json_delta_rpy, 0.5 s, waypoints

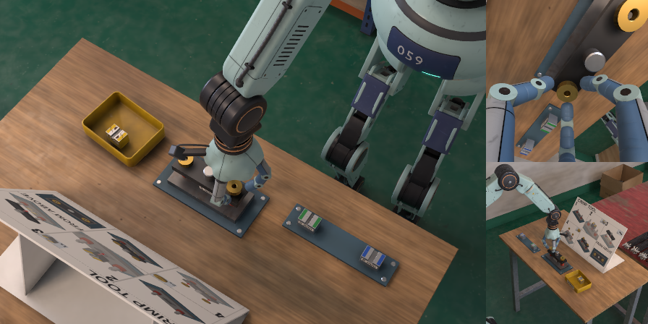R 508 -144 82, 0 0 -100, -100 -8 0, 38, tips 0 -27 146, 23 14 147, -23 13 146. Base. Camera 996 180 1191, -42 -26 -87, -54 84 1

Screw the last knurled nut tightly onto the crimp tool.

{"arm": {"position": {"x": -0.3, "y": 0.1, "z": 6.0}, "rotation": {"roll": 0.0, "pitch": 0.1, "yaw": 67.1}, "thumb": {"thumb_x": 0.0, "thumb_y": 0.0, "thumb_z": 1.0}, "index": {"index_x": 0.0, "index_y": -1.0, "index_z": 0.0}, "middle": {"middle_x": -0.1, "middle_y": 0.0, "middle_z": -0.1}}, "base": {"forward": -0.1, "left": 0.0, "turn_left": 0.0}}
